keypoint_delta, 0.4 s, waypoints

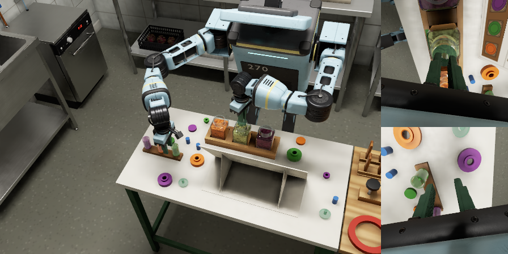R -237 1249 1007, 0 100 0, -37 0 -93, 34. L 95 1230 1132, 0 100 0, -66 0 -75, 13. Base. Camera 1410, -8 74 66, 99 11 0

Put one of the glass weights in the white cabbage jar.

R500500500 L499541500504499505496499496 B500500500
